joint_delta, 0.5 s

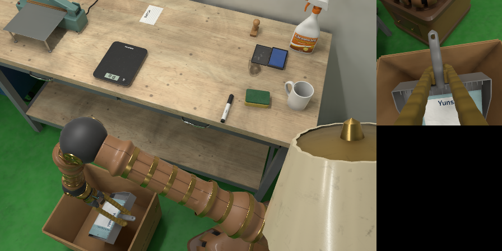R joints -45 64 100 1 52 1, 487 474 432, -43 -40 -81, -68 74 -1, 17. Camera -21 390 1979, 47 -23 -86, -43 -90 0

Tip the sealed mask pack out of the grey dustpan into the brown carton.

R501569410501623498483
